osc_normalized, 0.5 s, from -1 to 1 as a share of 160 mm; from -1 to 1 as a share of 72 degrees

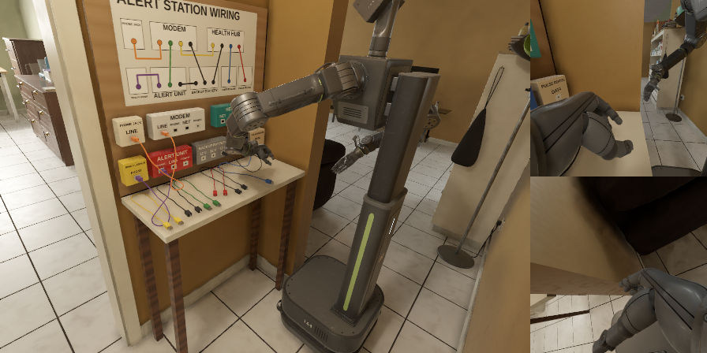R 209 -223 819, -3 94 -33, 70 -21 -68, 81, tips 13 -10 103, 18 89 104, 3 89 105, -11 90 102, -24 88 86. L 342 186 917, -53 -46 -71, -42 87 -24, 17, tips 12 -19 104, 13 -60 105, 5 -37 62, -8 -34 56, -18 -33 50. Base. Camera -371 1055 1386, 58 -68 -44, -74 -67 7

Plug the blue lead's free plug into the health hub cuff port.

[0.003, 0.000, -0.001, 0.000, 0.000, 0.000, -1.00, 0.000, 0.000, 0.000, 0.000, 0.000, 0.000, 0.000, 0.000, 0.000, 0.000, 0.000, 0.000, 0.000, 0.000, 0.000, -0.032, 0.240, -0.221, 0.128, 0.059, -0.165, 0.59, 0.000, 0.000, 0.000, 0.000, 0.000, 0.000, 0.000, 0.000, 0.000, 0.000, 0.000, 0.000, 0.000, 0.000, 0.000, 0.000, 0.000, 0.000]
